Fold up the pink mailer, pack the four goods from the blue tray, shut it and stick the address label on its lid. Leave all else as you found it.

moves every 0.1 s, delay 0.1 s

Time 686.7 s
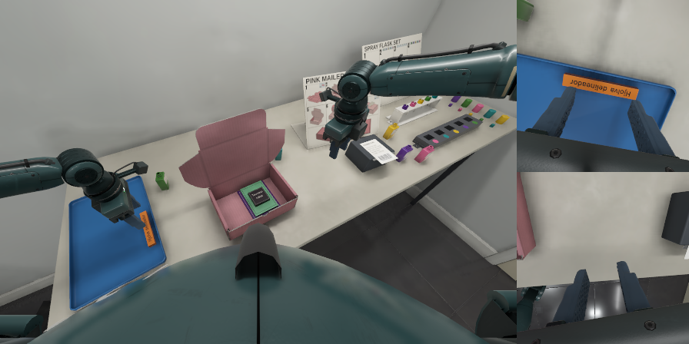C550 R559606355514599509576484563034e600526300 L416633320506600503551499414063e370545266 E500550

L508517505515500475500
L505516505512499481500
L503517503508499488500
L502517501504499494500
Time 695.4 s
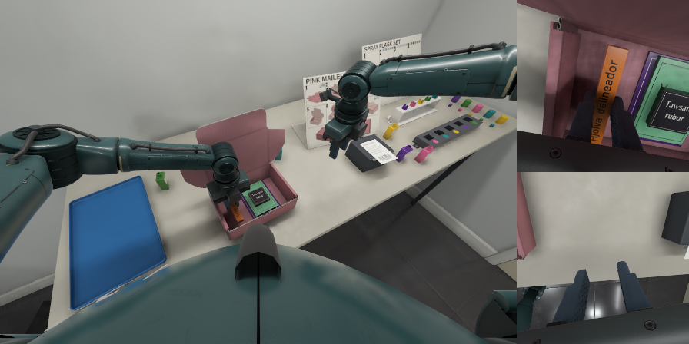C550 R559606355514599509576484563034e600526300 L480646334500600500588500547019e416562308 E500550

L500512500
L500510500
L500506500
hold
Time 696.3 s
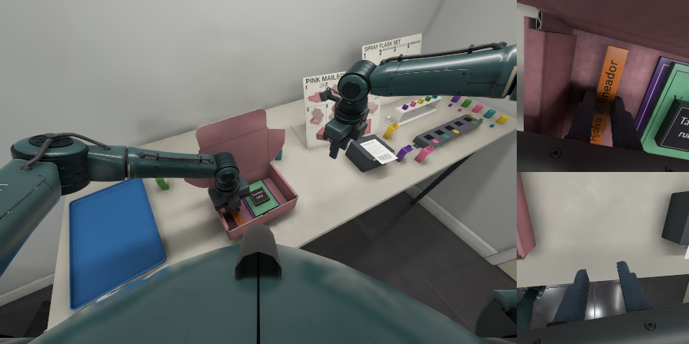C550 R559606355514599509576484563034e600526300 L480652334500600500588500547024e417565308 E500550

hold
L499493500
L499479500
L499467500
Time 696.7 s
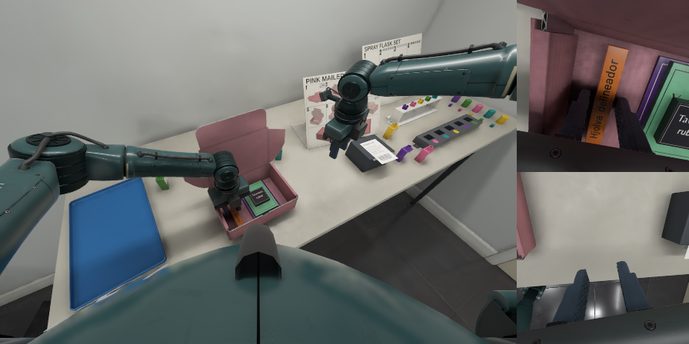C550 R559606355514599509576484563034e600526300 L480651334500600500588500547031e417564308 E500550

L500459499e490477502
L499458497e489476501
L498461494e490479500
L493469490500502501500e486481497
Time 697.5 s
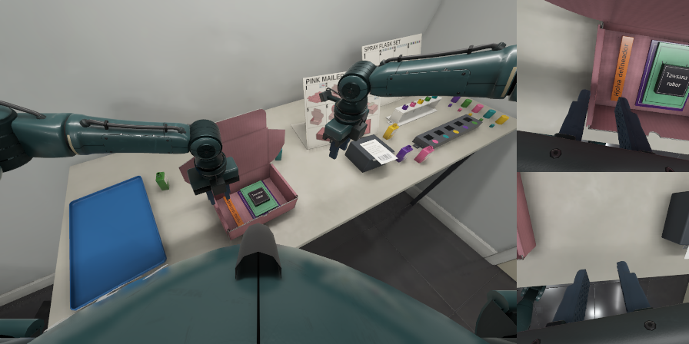C550 R559606355514599509576484563034e600526300 L472623327498600501593501536031e405549306 E500550

L453491470499525504500
L455491472500525504500
L462491478500522503500
L469492486499518503500e477489476
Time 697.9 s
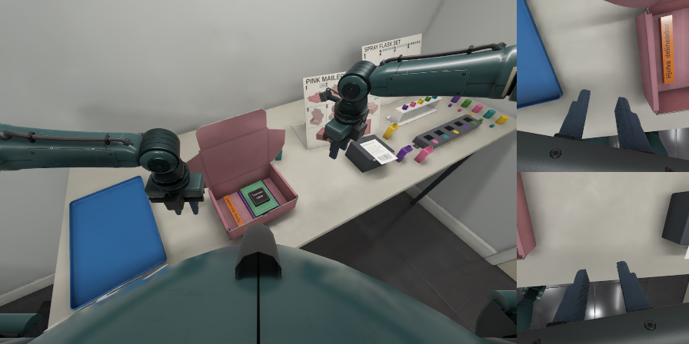C550 R559606355514599509576484563034e600526300 L453619315494600502600506501031e389545295 E500550

L475492493499517503500
L479491500499517503500
L482490507500517503500
L485490516500517503500
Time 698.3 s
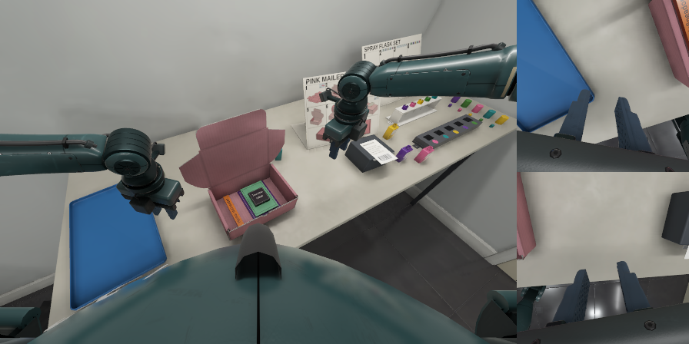C550 R559606355514599509576484563034e600526300 L444616312491600503597509478031e381541285 E500550

L488489524500518503500
L491487531500519503500
L493486536500520503500
L494487534500518503500
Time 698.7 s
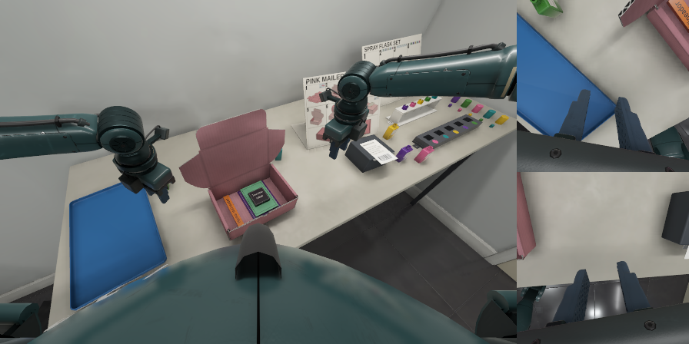C550 R559606355514599509576484563034e600526300 L438610324488599507585513449031e380538285 E500550

L495490525500513503500e508492509
L497494514500508502500
L499497506
hold
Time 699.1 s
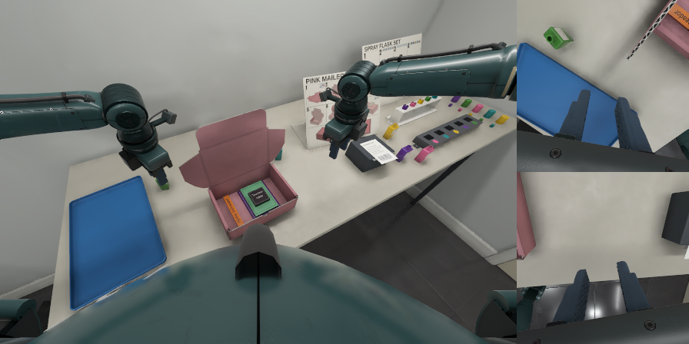C550 R559606355514599509576484563034e600526300 L436606333486599508575516436031e383535288 E500550

hold
hold
B500499502
B500495507
B500490513
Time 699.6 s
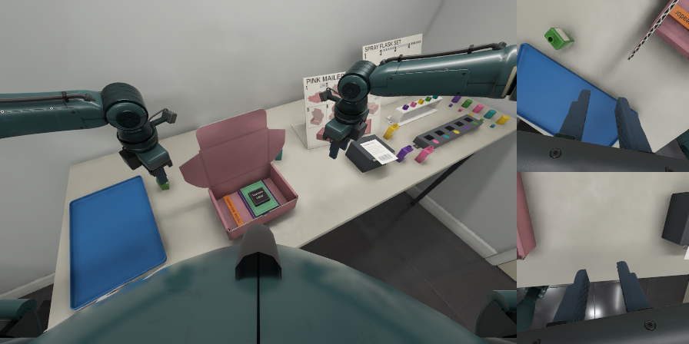C550 R559606355514599509576484563034e600526300 L436606334486599509575516435031e383535288 E500550

B500485521
B499480528
B499475534
B500471538
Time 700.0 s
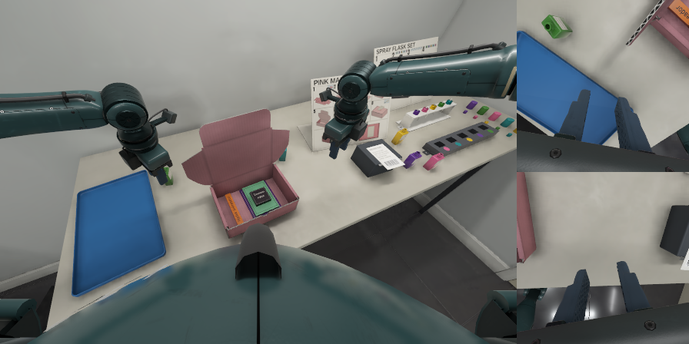C550 R559606355514599509576484563034e600526300 L436606334486599508575516435031e383535288 E500550

L500500500 B500469542
B500467546
B500465549
B501463550
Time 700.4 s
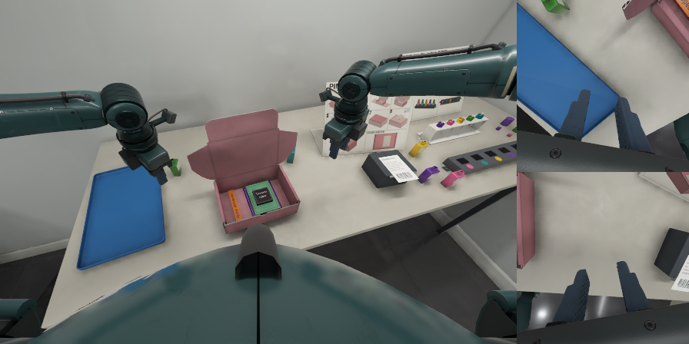C550 R559606355514599509576484563034e600526300 L436606334486599509575516435031e383535288 E500550

L501500500 B501463550
B500464549
B500466547
B500469544
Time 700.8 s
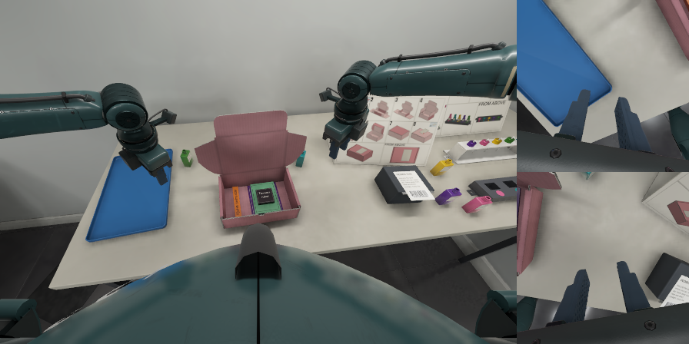C550 R559606355514599508576484563034e600526298 L436606334486599509575516435031e382535290 E500550

B500472540
B500475535
B500479529
B500483522
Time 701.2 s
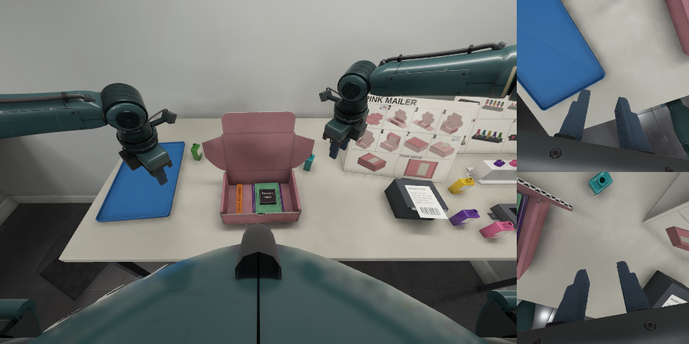C550 R559606355514599509576484563034e600526299 L436606334486599509575516435031e382535289 E500550

B500488516
B500494509
hold
hold
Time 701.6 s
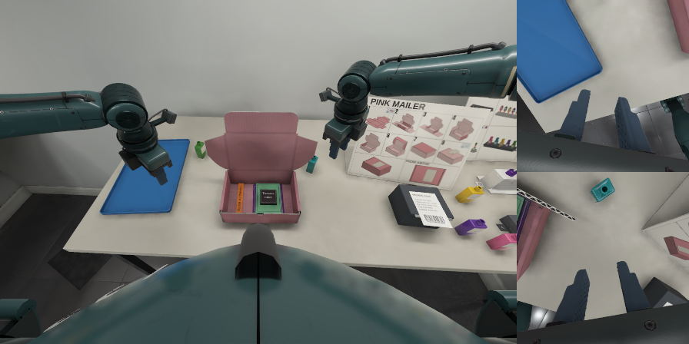C550 R559606355514599509576484563034e600526300 L436606334486599509575516435031e383535288 E500550

hold
hold
R497493496498491502500 L508495508498507499503
R492485493495481504500 L516490518497515497500
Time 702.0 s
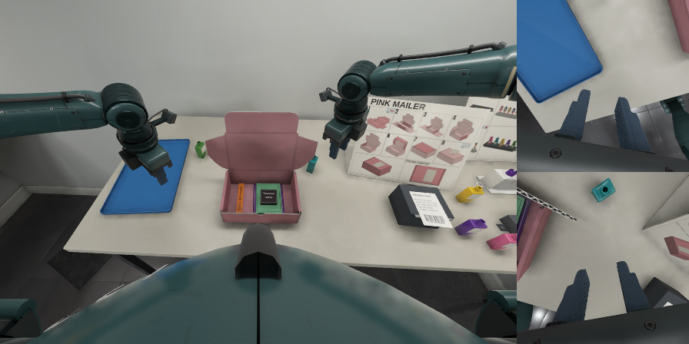C550 R559606355514599509576484563034e600526300 L436606334486599509575516435031e383535288 E500550

R491482492494476506500 L524484526495522495500
R491482491494475506500 L528481530494525494500
R491485495495478506500 L527482530495525494500
R491488501495481506500 L524485530495524494500
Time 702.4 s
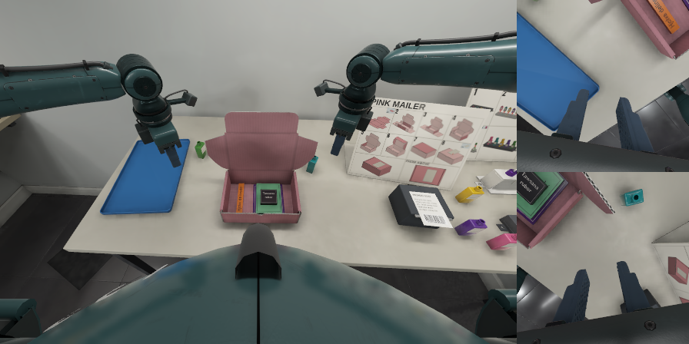C550 R555598352503600503548496588034e603525298 L447599345496600503549505413034e390534295 E500550

R489494511496481506500e491502507 L521491530496522494500
R487498520496481507500 L520496532496521493500
R486501526496481508500 L518500533496520492500
R487502528497482508500 L517502532497519491500e529508517
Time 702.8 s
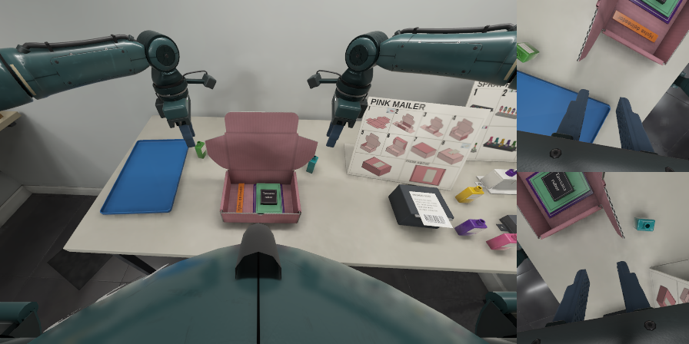C550 R550595358493600496522506597034e600526300 L457595359506600496518495402034e402535304 E500550

R489502523498487506500 L513503525498515493500e525506513
R492502515499491504500 L508502516499510496500e518503508
R496501507 L504501508500505498500
hold
